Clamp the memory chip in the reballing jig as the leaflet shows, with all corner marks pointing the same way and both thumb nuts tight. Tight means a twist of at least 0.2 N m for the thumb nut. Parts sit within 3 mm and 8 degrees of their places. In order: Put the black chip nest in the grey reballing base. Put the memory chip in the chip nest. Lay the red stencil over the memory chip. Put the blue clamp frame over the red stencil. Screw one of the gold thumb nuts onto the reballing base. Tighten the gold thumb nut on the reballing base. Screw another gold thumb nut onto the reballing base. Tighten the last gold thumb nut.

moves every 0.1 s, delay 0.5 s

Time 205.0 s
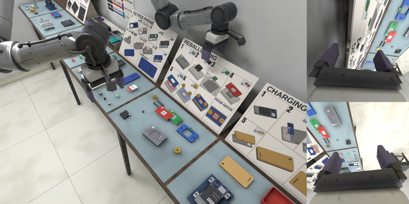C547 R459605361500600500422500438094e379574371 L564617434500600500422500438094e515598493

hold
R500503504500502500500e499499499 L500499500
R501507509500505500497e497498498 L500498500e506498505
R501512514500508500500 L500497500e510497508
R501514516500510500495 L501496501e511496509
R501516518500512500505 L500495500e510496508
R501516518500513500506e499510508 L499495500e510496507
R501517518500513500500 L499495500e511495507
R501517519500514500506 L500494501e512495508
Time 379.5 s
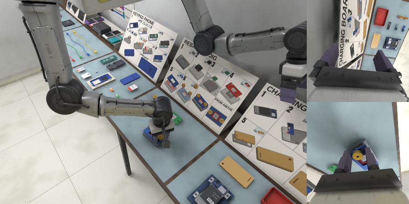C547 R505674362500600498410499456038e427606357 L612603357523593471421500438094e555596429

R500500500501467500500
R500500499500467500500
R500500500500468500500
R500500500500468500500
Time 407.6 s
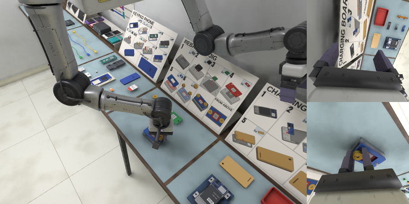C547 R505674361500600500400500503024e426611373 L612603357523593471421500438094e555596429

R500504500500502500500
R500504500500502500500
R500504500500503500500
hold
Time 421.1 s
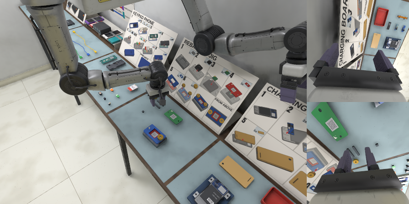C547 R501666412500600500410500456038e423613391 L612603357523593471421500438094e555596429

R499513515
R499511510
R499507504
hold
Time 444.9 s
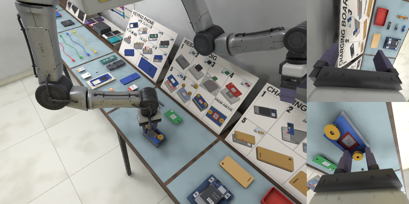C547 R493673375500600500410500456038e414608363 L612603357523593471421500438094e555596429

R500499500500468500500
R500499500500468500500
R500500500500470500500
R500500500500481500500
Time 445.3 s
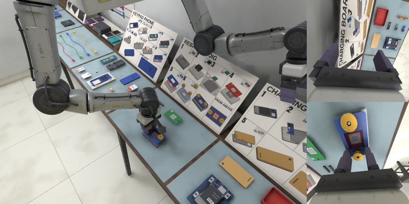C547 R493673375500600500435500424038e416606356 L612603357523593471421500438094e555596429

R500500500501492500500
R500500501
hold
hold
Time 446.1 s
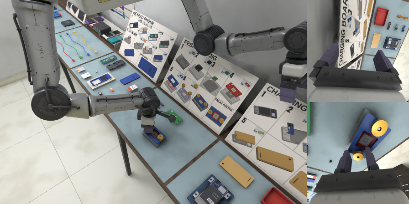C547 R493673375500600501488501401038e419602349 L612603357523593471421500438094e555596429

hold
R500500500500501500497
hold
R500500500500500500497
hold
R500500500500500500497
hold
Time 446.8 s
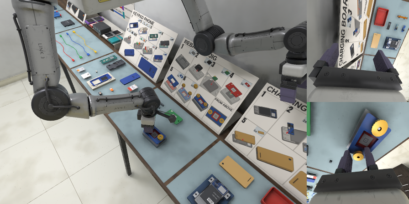C547 R493673375500600501487501401032e419602349 L612603357523593471421500438094e555596429

R500500500500500500497
hold
R500500501500500500497
hold
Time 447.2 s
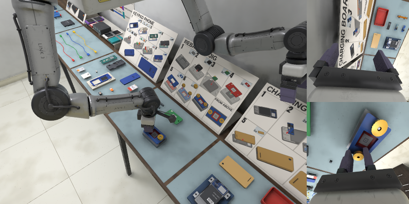C547 R493673375500600501487501401026e419602349 L612603357523593471421500438094e555596429

hold
hold
hold
hold
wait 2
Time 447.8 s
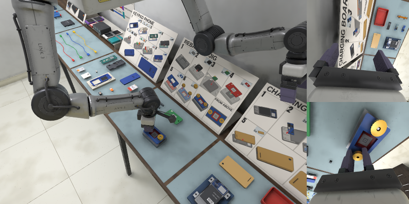C547 R493673375500600501487501401024e419602349 L612603357523593471421500438094e555596429

hold
R500500500
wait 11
R500500500500509500500
R500500500500524500500
R500500500500537500500
R500500500500542500500
R500500500500543500500
R500500500500542500500
R500500500500542500500
R500500500500542500500
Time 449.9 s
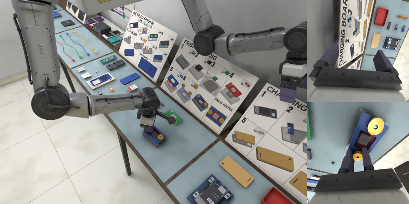C547 R493673375500600501466501406024e417604353 L612603357523593471421500438094e555596429

R500500500500542500500
R500500500500542500500
R500500500500542500500
R500500500500541500500
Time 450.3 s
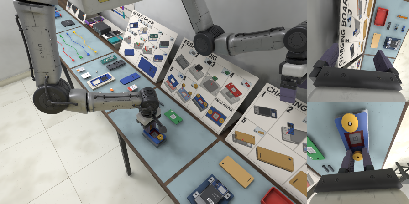C547 R493673374500600501419500442024e414608364 L612603357523593471421500438094e555596429

R500500500500541500500
R500500500500542500500
R500500500500542500500
R500500500500542500500
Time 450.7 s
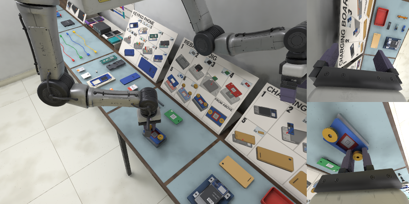C547 R493673374500600501400501498024e412611376 L612603357523593471421500438094e555596429

R500500500501542500500
R500500500501542500500
R500500500500542500500
R500500500500540500500
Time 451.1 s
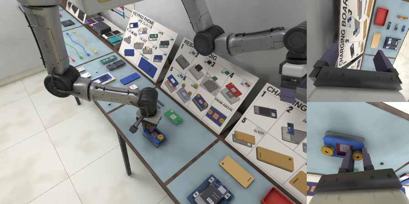C547 R493673374501600500420500561024e413613390 L612603358523593471421500438094e555596429

R500500500500527500500
R500500500500516500500
R500500500500520500500
R500500500500520500500
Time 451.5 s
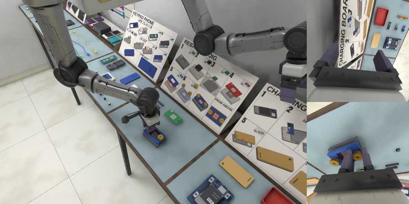C547 R493673374501600500462500592024e418612405 L612603357523593471421500438094e555596429

hold
R500500500500502500500
hold
R500500500500500500514
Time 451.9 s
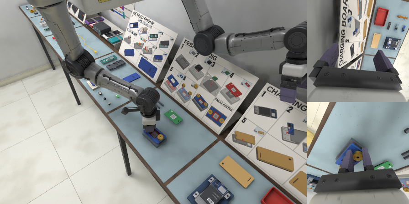C547 R493673374501600500498500600024e422611413 L612603357523593471421500438094e555596429

hold
hold
hold
hold
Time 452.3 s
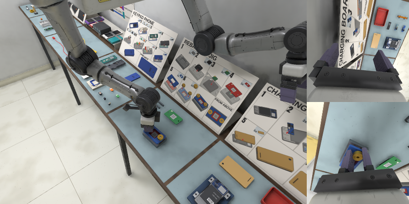C547 R492673374501600500513500599024e423611416 L612603357523593471421500438094e555596429

hold
hold
hold
hold
hold
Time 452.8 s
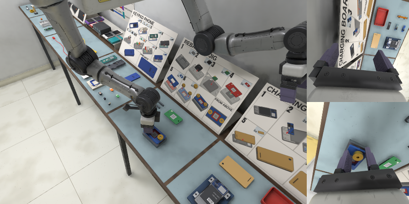C547 R492673374501600500513500599038e423611416 L612603357523593471421500438094e555596429

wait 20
Re495502493
Re488504480
Re483506469
Re482505464
Re484504463
Re487502465
hold
hold
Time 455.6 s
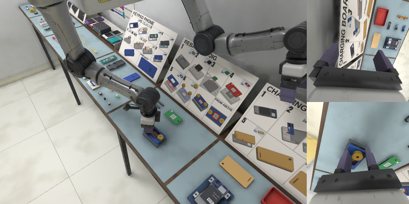C547 R493673374501600500513500599038e419612409 L612603357523593471421500438094e555596429

hold
R500500500500498500500
R500500500500487500500
R501500500500475500500
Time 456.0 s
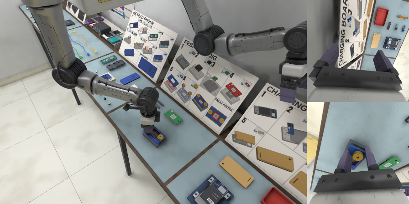C547 R492673374501600499513500599038e415613396 L612603357523593471421500438094e555596429

R501500500500469500500
R500500500500467500500
R499500500500467500500
R500500500501467500500
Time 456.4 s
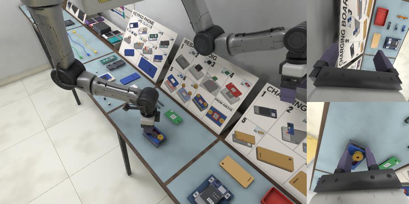C547 R492673374501600500506500600038e414613395 L612603357523593471421500438094e555596429

R500500499501468500500
R500500500500468500500
R500500500500468500500
R500500500500468500500
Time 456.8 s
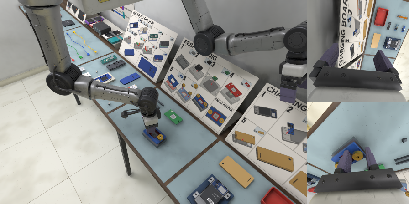C547 R493673374501600500461500592038e413613386 L612603357523593471421500438094e555596429

R500500499500468500500
R500500499500467500500
R500500500501467500500
R500500500501467500500
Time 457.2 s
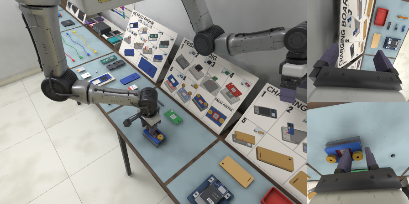C547 R493673374500600501421500561038e412612377 L612603357523593471421500438094e555596429

R500500500500468500500
R500500500500468500500
R500500500500468500500
R500500500501467500500
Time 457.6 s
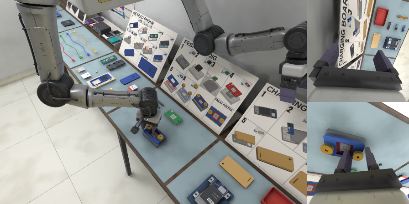C547 R493673374500600501403500524038e413610369 L612603357523593471421500438094e555596429

R500500500500467500500
R500500500500468500500
R500500500500468500500
R500499500501468500500
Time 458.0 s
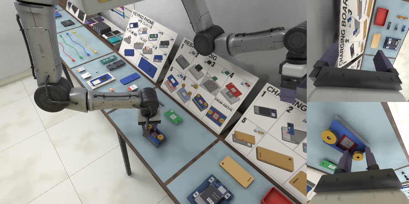C547 R493673374500600501402500478038e414607361 L612603357523593471421500438094e555596429

R500500499500468500500
R499500500500468500500
R499500500500467500500
R500500500500467500500
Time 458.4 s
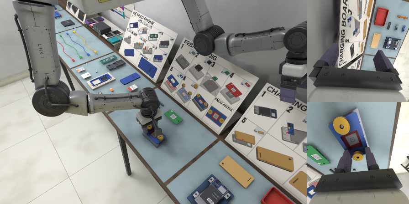C547 R493673374500600501423500437038e417605354 L612603357523593471421500438094e555596429

R500500500500470500500
R500500501501481500500
hold
R500500500500499500500
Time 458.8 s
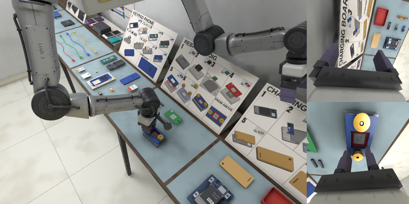C547 R492673375499600501459500409038e420602348 L612603357523593471421500438094e555596429

hold
hold
R501500500
hold
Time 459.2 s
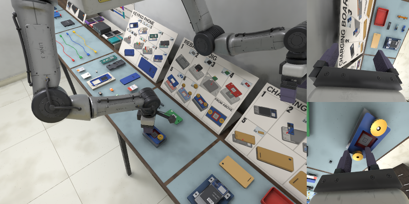C547 R493673375499600501487501401038e422600344 L612603357523593471421500438094e555596429

hold
hold
R500500500500500500497
hold
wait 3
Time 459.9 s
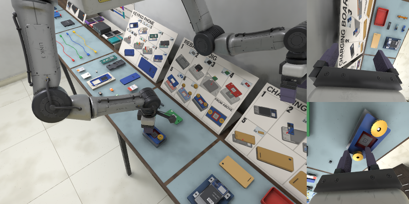C547 R493673374499600501487500401038e422600344 L612603357523593471421500438094e555596429

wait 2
R500500500500500500497
hold
R500500500500500500497
hold
R500500500500500500497
hold
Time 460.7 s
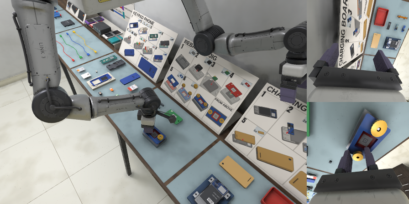C547 R493673375499600501487500401032e422600344 L612603357523593471421500438094e555596429

R500500500500500500497
hold
R500500500500500500497
hold
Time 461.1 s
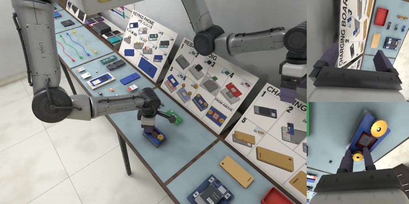C547 R493673374499600501487500401026e422600344 L612603357523593471421500438094e555596429

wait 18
R500500500500509500500
R500500500500525500500
R500500500500537500500
R500500500500542500500
R500500500500542500500
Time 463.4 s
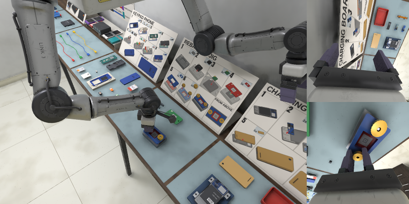C547 R493673375499600501487500401024e422600344 L612603357523593471421500438094e555596429

R500500500500542500500
R500500500500542500500
R500499500500542500500
R500499500500542500500
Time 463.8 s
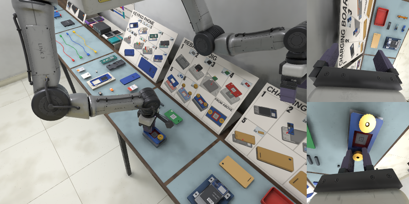C547 R493673374500600501446500416024e418603351 L612603357523593471421500438094e555596429

R500499500500542500500
R500499500500542500500
R500499500501542500500
R500499499501542500500
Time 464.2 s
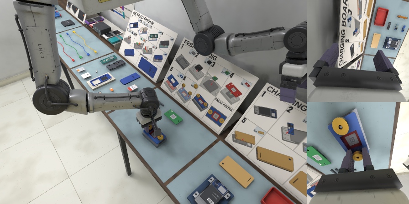C547 R493673374500600501408500461024e414607361 L612603357523593471421500438094e555596429

R500499499500542500500
R500499499499542500500
R500499500500541500500
R500499500500542500500
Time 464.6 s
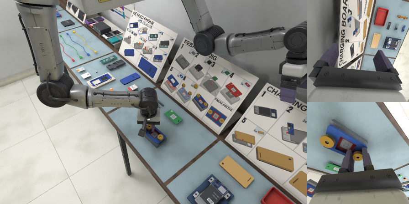C547 R493673374500600501402500520024e412611373 L612603357523593471421500438094e555596429

R501499500500542500500
R501500500500542500500
R501500500500541500500
R500500500500542500500
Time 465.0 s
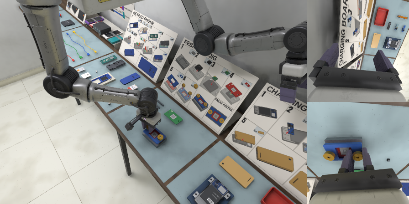C547 R492673374501600501430500572024e413613387 L612603358523593471421500438094e555596429

R500500500500533500500
R500500500500517500500
hold
hold
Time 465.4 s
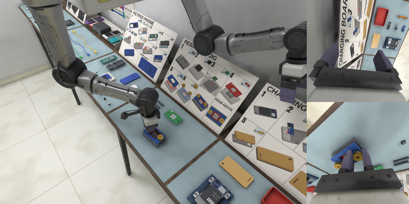C547 R492673374501600500483500599024e416613402 L612603357523593471421500438094e555596429

R500500500500500500514
hold
hold
hold
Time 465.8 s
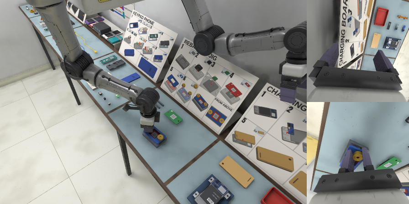C547 R492673374501600500513500599024e420612409 L612603357523593471421500438094e555596429

hold
hold
hold
hold
hold
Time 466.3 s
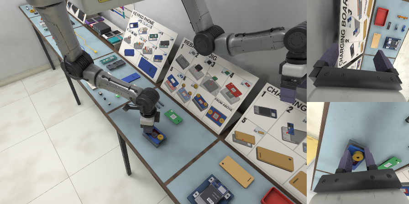C547 R492673374501600500513500599038e420612409 L612603357523593471421500438094e555596429

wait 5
R500500500500493500500
R500500500500481500500
R500500500500471500500
R500500500500468500500
R500500500500467500500
R500500500500467500500
R500500499500467500500
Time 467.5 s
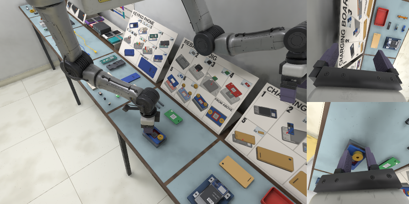C547 R492673374501600500502500600038e419612407 L612603358523593471421500438094e555596429

R500500500501468500500
R500500500501468500500
R500500500500468500500
R501500499500468500500
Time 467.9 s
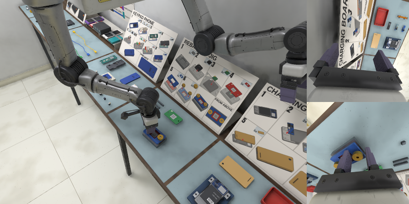C547 R492673374501600500456501590038e415613398 L612603357523593471421500438094e555596429

R501500500501468500500
R500500500501468500500
R500500500500468499500
R499500500500468499500
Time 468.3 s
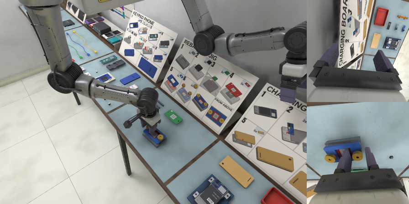C547 R492673374501600500421500561038e413613388 L612603357523593471421500438094e555596429

R500500500500467500500
R500500500500467500500
R500500500500467500500
R500500500500468500500
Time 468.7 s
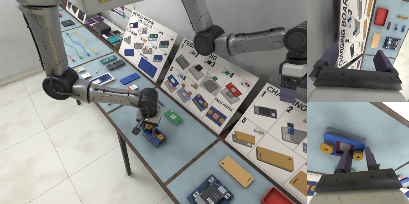C547 R493674374501600501401501513038e412612379 L612603357523593471421500438094e555596429

R500500500500468500500
R500500500500468500500
R500499500501468500500
R500500500500467500500
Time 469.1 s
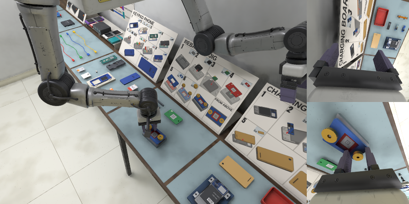C547 R493674374500600501404501473038e412610370 L612603357523593471421500438094e555596429

R501500500500468500500
R500500500500468500500
R500500500500468500500
R500500500500467500500
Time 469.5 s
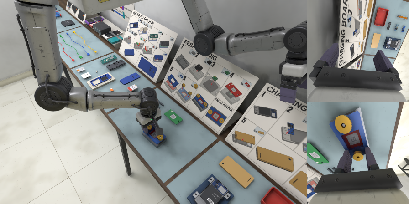C547 R493673374500600501426501433038e414608362 L612603357523593471421500438094e555596429

R500500500500474500500
R500500499500487501500
hold
hold
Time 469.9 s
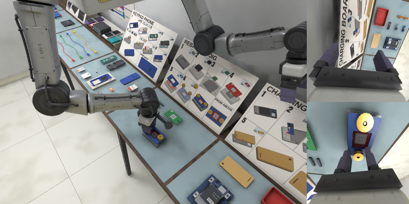C547 R493673374500600500464500407038e416605355 L612603357523593471421500438094e555596429

hold
hold
hold
hold
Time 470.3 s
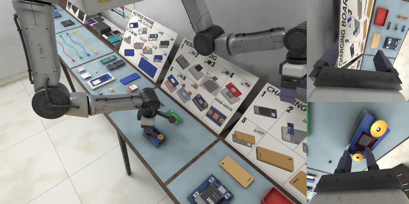C547 R493674374499600500487500401038e418604352 L612603357523593471421500438094e555596429

R500499500500500499497
hold
R499500500500500500500
hold
R500501500500500500497
R500500500
R500500500500500500497
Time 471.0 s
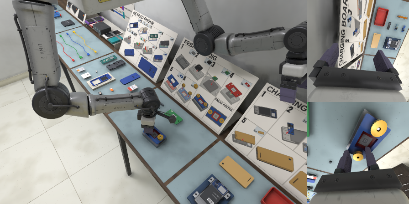C547 R493673374499600500487500401038e418604352 L612603357523593471421500438094e555596429

hold
R500500500500500500497
hold
R500500500500500500497
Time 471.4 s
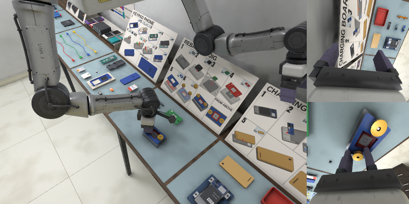C547 R493674374499600500487500401033e418604352 L612603357523593471421500438094e555596429

hold
R500500500500500500497
hold
hold
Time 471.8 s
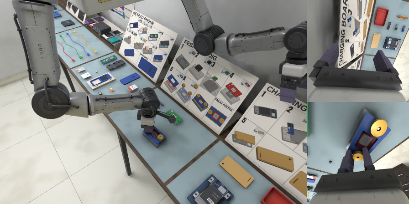C547 R493673374499600500487500401025e418604352 L612603357523593471421500438094e555596429

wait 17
R500500500500509500500
R500500501500525500500
R500500501500537500500
R500500501501541500500
R500500500501542500500
R500500500500543500500
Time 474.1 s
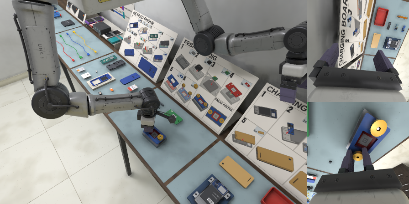C547 R493673374499600500483500402024e417604352 L612603357523593471421500438094e555596429

R500500500500543500500
R500500500500542500500
R500500500500542500500
R500500499500542500500
